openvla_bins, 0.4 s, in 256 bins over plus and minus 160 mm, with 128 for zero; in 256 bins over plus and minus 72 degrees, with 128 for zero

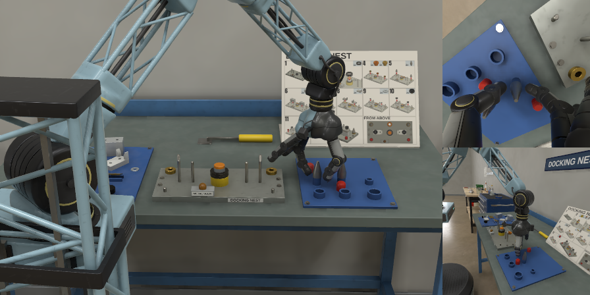R 255 60 1626, 1 92 40, -78 -24 57, 35, tips 0 -31 176, 30 125 157, 0 28 178, -30 122 159. Base. Camera 750, -1 -92 -40

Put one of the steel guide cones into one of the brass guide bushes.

128 128 128 128 128 128 27 128 137 128 128 128 128 128 119 128 128 128 128 128 128 128
